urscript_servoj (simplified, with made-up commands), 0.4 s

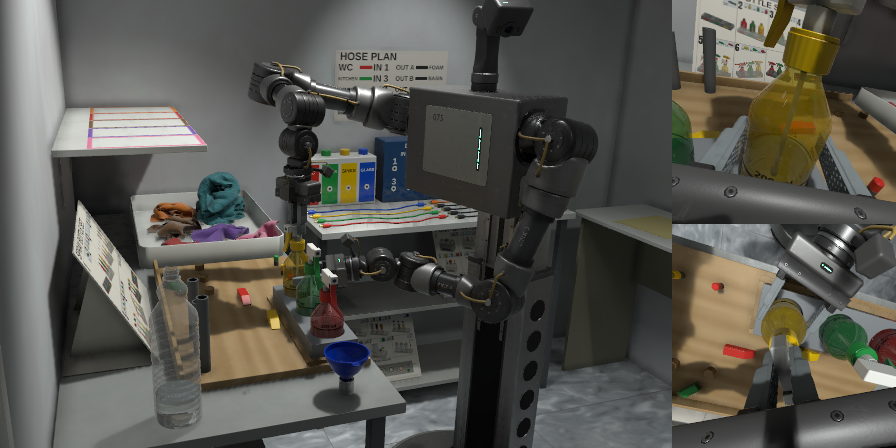R joints 105 28 -103 118 -79 8 167, 463 -185 226, 1 0 -100, -21 98 0, 14. L joints 12 -6 -73 91 40 -22 2, 461 -185 104, 83 -54 -14, -55 -84 0, 71. Torso joints 804. Base. Camera 1287 1106 695, -56 -77 -29, -81 58 2
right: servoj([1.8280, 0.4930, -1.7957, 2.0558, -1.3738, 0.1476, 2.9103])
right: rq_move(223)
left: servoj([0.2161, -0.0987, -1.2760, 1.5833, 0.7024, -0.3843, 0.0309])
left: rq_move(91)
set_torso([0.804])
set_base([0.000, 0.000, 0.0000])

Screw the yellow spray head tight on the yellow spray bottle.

right: servoj([1.8275, 0.4938, -1.7956, 2.0555, -1.3731, 0.1475, 2.9104])
right: rq_move(255)
left: servoj([0.2157, -0.0996, -1.2759, 1.5822, 0.7037, -0.3837, 0.0308])
left: rq_move(100)
set_base([0.000, 0.000, 0.0001])
